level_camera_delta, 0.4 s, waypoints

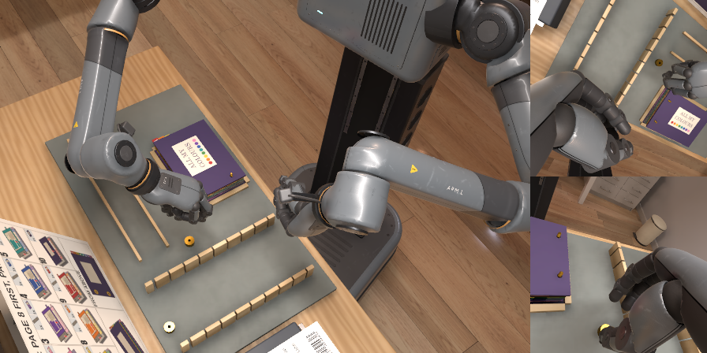R -93 1000 586, 0 100 0, 100 0 -3, 31, tips 17 23 124, 26 71 125, 6 71 125, -13 40 66. L 86 834 537, -30 36 88, 5 -92 39, 5, tips 17 -36 124, 24 -58 124, 6 -58 124, -14 -58 121. Camera 1091, 5 83 56, 100 -6 0

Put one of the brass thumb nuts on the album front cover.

R507512482500446500501t500500500i500500500m500500500r500500500 L500500500t501499500i500501500m500500500r500500500
